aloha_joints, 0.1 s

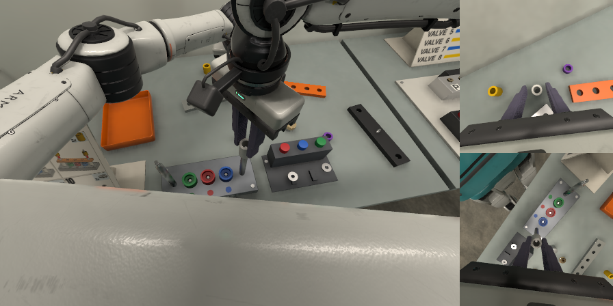R joints 102 16 -90 114 -79 89 -38, 329 -11 175, 0 -1 -100, 71 71 -1, 27. L joints 81 -3 -98 34 -109 54 -139, 726 27 42, 50 -4 -87, -9 -100 0, 50. Torso joints 405. Base. Head 5 62. Camera 134 6 504, 47 4 -88, 9 -100 0
[1.408, -0.060, -1.704, 0.594, -1.905, 0.949, -2.421, 0.39, 1.772, 0.282, -1.578, 1.982, -1.372, 1.548, -0.661, 0.21, 0.405, 0.000, 0.000, 0.000, 0.087, 1.083]

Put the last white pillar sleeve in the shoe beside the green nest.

[1.399, -0.070, -1.706, 0.576, -1.906, 0.939, -2.426, 0.13, 1.732, 0.286, -1.654, 2.010, -1.454, 1.473, -0.644, 0.13, 0.405, 0.000, 0.000, 0.000, 0.087, 1.083]
